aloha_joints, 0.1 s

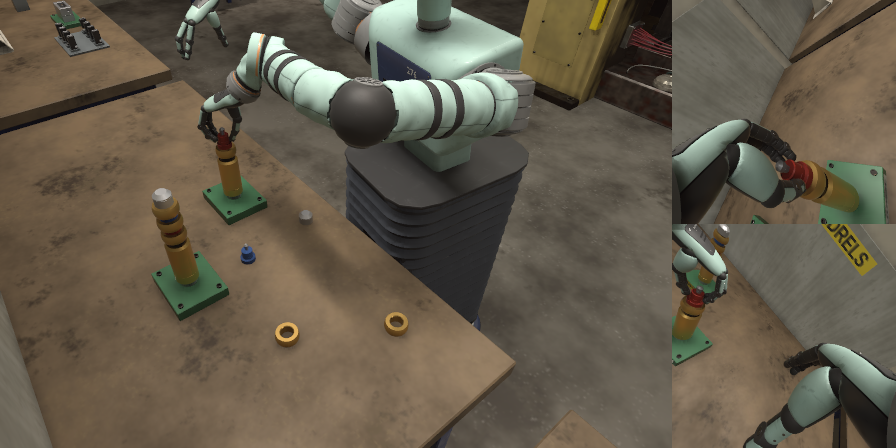R joints 114 110 -84 127 -105 77 -168, 424 -320 268, -1 0 -100, 98 20 0, 81, tips 13 -10 103, 18 89 104, 3 89 105. L joints 109 32 -80 102 88 -78 91, 478 -101 179, 5 -2 -100, -85 53 -5, 21, tips 13 -21 104, 20 -54 105, 6 -55 105. Torso joints 229. Base. Camera 692 733 705, -37 -63 -68, -87 50 0
[1.903, 0.567, -1.390, 1.775, 1.529, -1.355, 1.597, 0.25, 0.013, -0.021, 0.104, 0.020, -0.054, 0.105, 0.006, -0.055, 0.105, 1.986, 1.916, -1.469, 2.216, -1.829, 1.341, -2.936, 1.00, 0.013, -0.010, 0.103, 0.018, 0.089, 0.104, 0.003, 0.089, 0.105, 0.229, 0.000, 0.000, 0.000]

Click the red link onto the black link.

[1.914, 0.570, -1.384, 1.773, 1.546, -1.361, 1.594, 0.56, 0.013, -0.007, 0.104, 0.020, -0.070, 0.105, 0.006, -0.070, 0.105, 1.987, 1.917, -1.468, 2.217, -1.829, 1.341, -2.936, 1.00, 0.013, -0.010, 0.103, 0.018, 0.089, 0.104, 0.003, 0.089, 0.105, 0.229, 0.000, 0.000, 0.000]
